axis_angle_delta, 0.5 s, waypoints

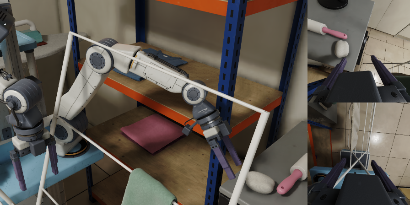R 518 -45 115, 0 0 -100, 0 -100 0, 80. L 841 384 98, 61 7 -79, 35 -92 19, 79. Camera 1212 -302 717, -63 61 -48, 69 72 1

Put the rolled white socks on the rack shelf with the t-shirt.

left position: 0.3 5.8 -3.3; rotation: 0.94 -0.12 0.33 13.4; gripper: 8.0
